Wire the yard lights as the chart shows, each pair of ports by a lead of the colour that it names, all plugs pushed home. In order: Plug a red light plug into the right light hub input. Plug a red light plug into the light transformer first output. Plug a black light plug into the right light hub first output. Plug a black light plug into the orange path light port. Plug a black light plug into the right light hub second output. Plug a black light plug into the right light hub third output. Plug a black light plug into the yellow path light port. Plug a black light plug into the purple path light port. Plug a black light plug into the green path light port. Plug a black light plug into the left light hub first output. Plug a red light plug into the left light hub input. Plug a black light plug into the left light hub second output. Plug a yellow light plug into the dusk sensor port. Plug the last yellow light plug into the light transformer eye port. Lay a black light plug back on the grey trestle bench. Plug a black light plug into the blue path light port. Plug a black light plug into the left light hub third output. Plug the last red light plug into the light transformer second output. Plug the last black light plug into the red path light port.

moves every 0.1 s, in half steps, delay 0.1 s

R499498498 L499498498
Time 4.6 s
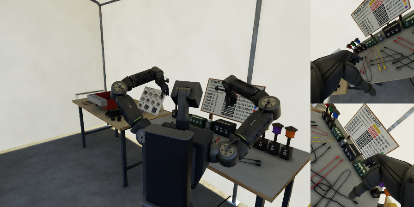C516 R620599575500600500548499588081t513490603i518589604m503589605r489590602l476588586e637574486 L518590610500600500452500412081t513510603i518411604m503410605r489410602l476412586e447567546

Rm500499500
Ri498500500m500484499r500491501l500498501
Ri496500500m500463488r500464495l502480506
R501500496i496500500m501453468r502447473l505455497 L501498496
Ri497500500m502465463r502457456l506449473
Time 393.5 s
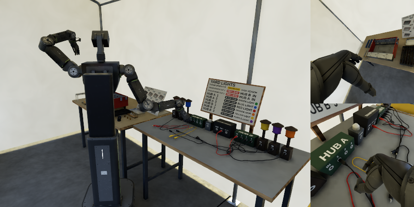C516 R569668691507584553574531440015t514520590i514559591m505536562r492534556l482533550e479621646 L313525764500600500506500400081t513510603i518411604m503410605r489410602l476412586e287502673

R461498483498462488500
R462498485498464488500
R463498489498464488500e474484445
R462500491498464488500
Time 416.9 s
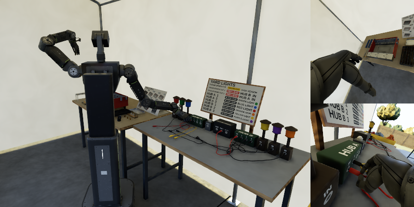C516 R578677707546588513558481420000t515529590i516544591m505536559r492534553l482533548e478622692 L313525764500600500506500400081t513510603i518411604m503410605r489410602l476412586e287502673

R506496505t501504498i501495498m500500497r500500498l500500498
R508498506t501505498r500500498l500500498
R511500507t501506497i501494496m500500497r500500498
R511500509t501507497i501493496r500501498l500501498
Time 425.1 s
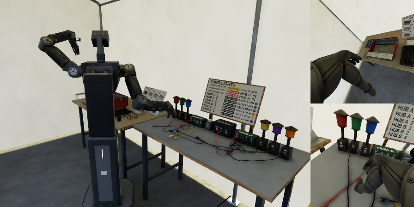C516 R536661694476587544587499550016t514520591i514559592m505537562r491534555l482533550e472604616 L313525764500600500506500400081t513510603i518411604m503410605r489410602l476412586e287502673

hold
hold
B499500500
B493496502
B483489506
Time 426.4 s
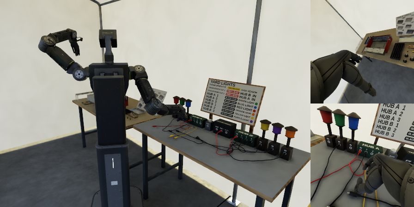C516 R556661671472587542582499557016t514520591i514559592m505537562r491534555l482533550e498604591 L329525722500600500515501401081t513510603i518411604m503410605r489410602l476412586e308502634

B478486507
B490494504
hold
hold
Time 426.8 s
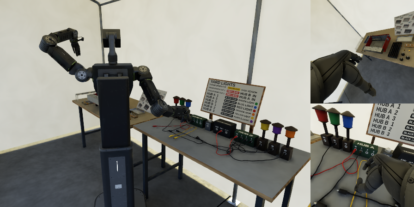C516 R562661666471586541581499559016t514520591i514559592m505537562r491534555l482533550e506604584 L334524713499600501516501401081t513510603i518411604m503410605r489410602l476412586e316502622

hold
hold
hold
hold
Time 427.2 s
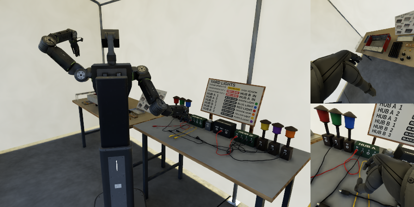C516 R561661668472587541581499559016t514520591i514559592m505537562r491534555l482533550e506604584 L332525715500600500516500401081t513510603i518411604m503410605r489410602l476412586e316502622

hold
hold
hold
hold
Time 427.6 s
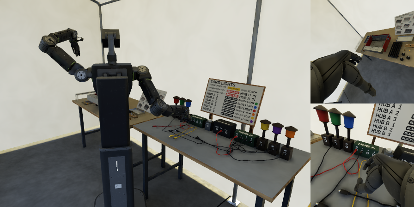C516 R561661667472587541581499559016t514520591i514559592m505537562r491534555l482533550e506604584 L332525714500600500516500401081t513510603i518411604m503410605r489410602l476412586e316502622

hold
hold
R502504499 L501502497
R500516500e500516500 L500516500e500516500
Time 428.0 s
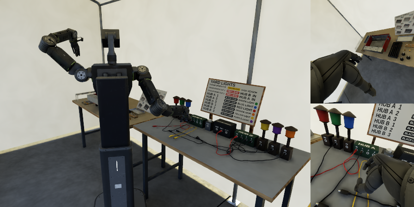C516 R561661667472587541581499559016t514520591i514559592m505537562r491534555l482533550e506604584 L332525714500600500516500401081t513510603i518411604m503410605r489410602l476412586e316502622

R500532500e500532500 L500532500e500532500
R499542498e499544498 L500542500e500544500
R499538498e499540498 L499538498e500540500
Re499526498 L499524498e500526500
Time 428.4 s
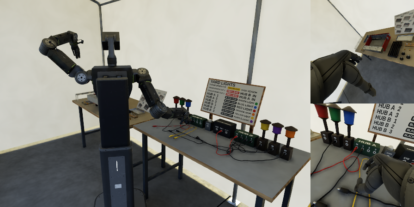C516 R561667667472587541581499559016t514520591i514559592m505537562r491534555l482533550e506608584 L332531714500600500516500401081t513510603i518411604m503410605r489410602l476412586e315507622

hold
R500502500
hold
hold
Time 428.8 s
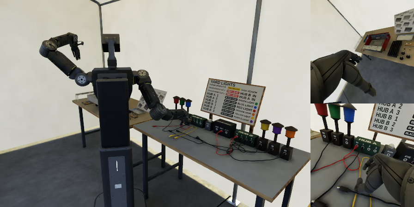C516 R561669667472587541581499559016t514520591i514559592m505537562r491534555l482533550e506612584 L332533714500600500516500401081t513510603i518411604m503410605r489410602l476412586e316510622

hold
R499498498500496500500
R497498497500490500500
R494500495500484500500
R492502496500478500500
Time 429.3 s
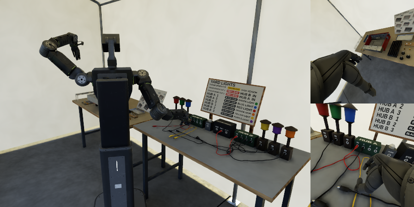C516 R560668667470587540579499561016t514520591i514559592m505537562r491534555l482533550e507611584 L332533714500600500516500401081t513510603i518411604m503410605r489410602l476412586e316510622

R489502493500472500500
R487500492500468500500
R485500492500464500500
R483502493500462500500
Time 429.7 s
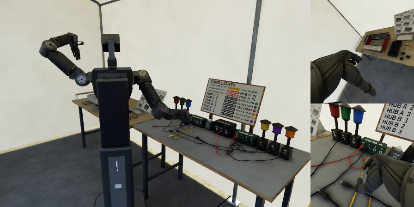C516 R559669666465587535569499572016t514520591i514559592m505537562r491534555l482533550e509609584 L332533714500600500516500401081t513510603i518411604m503410605r489410602l476412586e316510622

R481504491501462502500
R481502491501462502500
R482502491500462500500
R484502488498462501500
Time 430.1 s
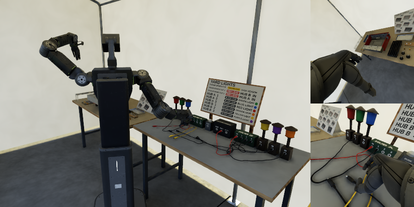C516 R555669664457587525549499587016t514520591i514559592m505537562r491534555l482533550e513609586 L332533714500600500516500401081t513510603i518411604m503410605r489410602l476412586e315510622

R484504488498462501500
R484504488498462501500
R484504488500462500500
R482502489500462500500
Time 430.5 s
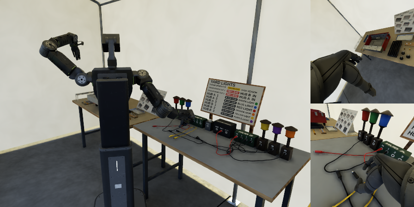C516 R552670662452587514527499596016t514520591i514559592m505537562r491534555l482533550e517608588 L332533714500600500516500401081t513510603i518411604m503410605r489410602l476412586e315510622

R484504488500462500500
R486504488501462502500
R485506486501464502500
R483506486500464500500
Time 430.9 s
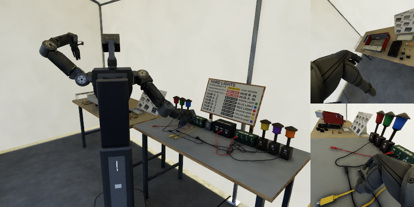C516 R549671660450587505508499600016t514520591i514559592m505537562r491534555l482533550e519608590 L332533714500600500516500401081t513510603i518411604m503410605r489410602l476412586e315510622

R483508485500462500500e530482514
R483508485500462500500e538472513
R484510482498462501500e543466516
R484510484498462501500e539470517
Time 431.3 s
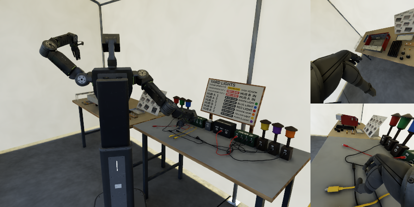C516 R546672657451587492482499598016t514520591i514559592m505537562r491534555l482533550e526604594 L332533714500600500516500401081t513510603i518411604m503410605r489410602l476412586e315510622

R486510481498462501500e533478519
R484508482500462500500e531478519
R485510480500462500500e532476521
R488510481500464500500e533474525
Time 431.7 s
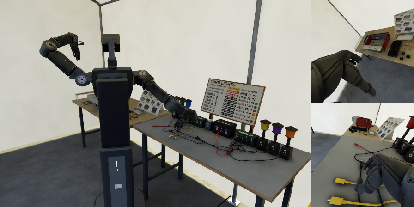C516 R544674653454587481460499592016t514520591i514559592m505537562r491534555l482533550e532600597 L332533714500600500516500401081t513510603i518411604m503410605r489410602l476412586e316510622

R490510482500468500500e531476524
R491510484500472500500e523482520
R490508488500478500500e517486515
R491506490500484500500e512490513
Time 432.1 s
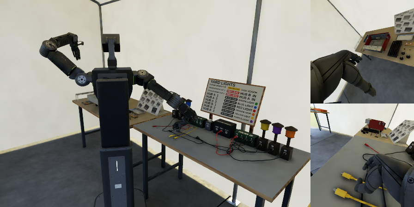C516 R542676650458587472443499582016t514520591i514559592m505537562r491534555l482533550e536597601 L332533714500600500516500401081t513510603i518411604m503410605r489410602l476412586e316510622

R494502494500490500500
R497500497
hold
hold
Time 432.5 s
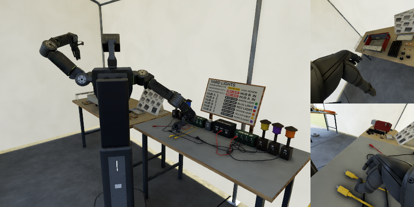C516 R541677649460586470439499579016t514520591i514559592m505537562r491534555l482533550e537596602 L332533714500600500516500401081t513510603i518411604m503410605r489410602l476412586e315510622

hold
R503498501500504500500
R505498503500510500500
R508496504499516498500
R510496505499522498500
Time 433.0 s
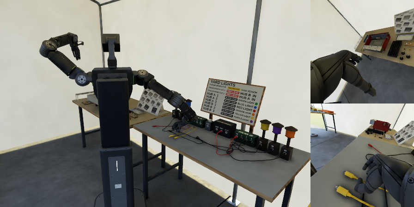C516 R542677650459586471441499581016t514520591i514559592m505537562r491534555l482533550e537596602 L332533714500600500516500401081t513510603i518411604m503410605r489410602l476412586e315510622

R511494507500528500500
R513492508500532500500
R515492508500536500500
R515492508500538500500
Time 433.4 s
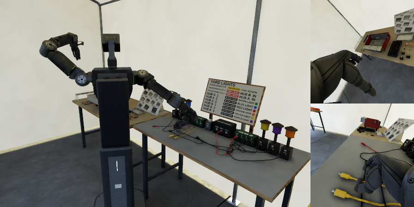C516 R544676651455586478456500590016t514520591i514559592m505537562r491534555l482533550e535596599 L332533714500600500516500401081t513510603i518411604m503410605r489410602l476412586e315510622

R515494508502538499500
R515496508502538499500
R515496508500538500500e471516476
R515496508500538500500e464524474
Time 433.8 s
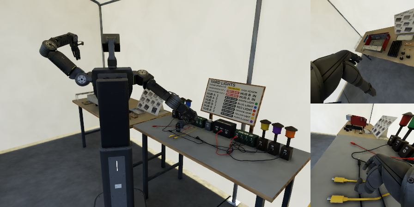C516 R546675653451587489477500597016t514520591i514559592m505537562r491534555l482533550e532597595 L332533714500600500516500401081t513510603i518411604m503410605r489410602l476412586e315510622

R513496508500536500500e459530475
R511498509501536497500e457532476
R511498509501538497500e456532480
R511500509502538499500e455532483
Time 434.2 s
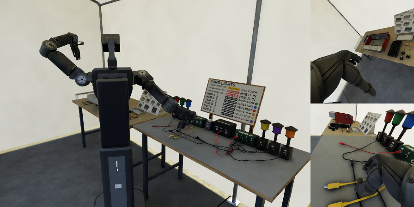C516 R549674655451587501502500600016t514520591i514559592m505537562r491534555l482533550e524603590 L332533714500600500516500401081t513510603i518411604m503410605r489410602l476412586e316510622

R513502508500538500500e454532487
R511502509500538500500
R509502510500538500500
R507502510501536497500
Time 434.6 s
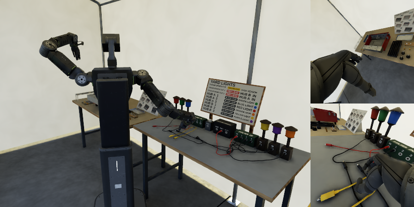C516 R551675658452587513525500597016t514520591i514559592m505537562r491534555l482533550e517607587 L332533714500600500516500401081t513510603i518411604m503410605r489410602l476412586e315510622

R507502510501536497500
R507502508499538498500
R507502508500538500500
R505504509500538500500e469510487
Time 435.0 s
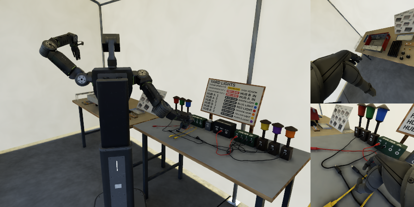C516 R552675659456587522544500590016t514520591i514559592m505537562r491534555l482533550e513608585 L332533714500600500516500401081t513510603i518411604m503410605r489410602l476412586e315510622

R506504511499538498500e469512489
R504504511499536498500e472508490
R502504512501532497500e480504490
R501504508502528499500e483502493
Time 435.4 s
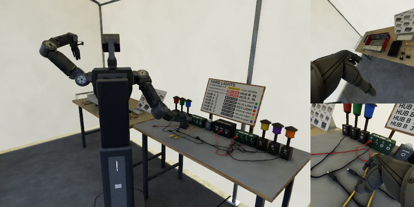C516 R553676662463588531563500578016t514520591i514559592m505537562r491534555l482533550e508609583 L332533714500600500516500401081t513510603i518411604m503410605r489410602l476412586e316510622

R502504506500522500500
R501502504500516500500
R501502502
hold
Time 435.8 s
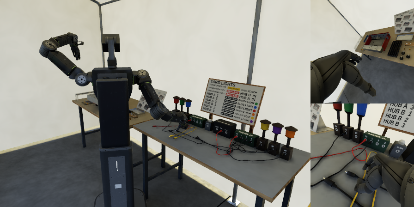C516 R554676663467588535572499569016t514520591i514559592m505537562r491534555l482533550e506609582 L332533714500600500516500401081t513510603i518411604m503410605r489410602l476412586e315510622

R500500500500502500500
hold
hold
hold
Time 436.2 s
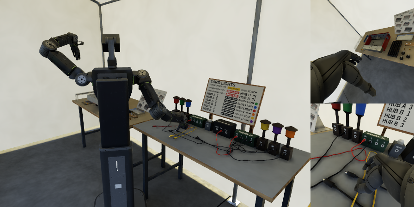C516 R554677663468588536573499568016t514520591i514559592m505537562r491534555l482533550e506609582 L332533714500600500516500401081t513510603i518411604m503410605r489410602l476412586e315510622

R497502503
R495506510
R493510517500498500500
R491514524
R488522529
